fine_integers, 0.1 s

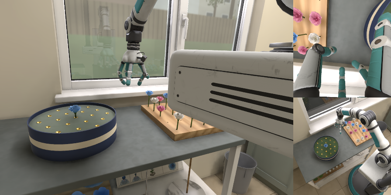R 694 -75 190, 1 2 -100, 86 51 2, 58, tips 0 -37 147, 113 -37 129, 22 30 147, -22 30 147, -112 -36 130. Base. Camera 8 370 347, 76 -59 -28, -61 -79 3
69366,-7512,19033,-15517,-27307,-432,5834,0,-3704,14685,11281,-3658,12924,2181,3035,14719,-2196,2989,14654,-11241,-3641,12961,0,0,0

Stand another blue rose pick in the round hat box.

70132,-12258,18934,-15554,-27369,-474,5850,0,-3688,14681,11276,-3649,12934,2196,3039,14714,-2211,2993,14648,-11268,-3655,12934,4,-1,0
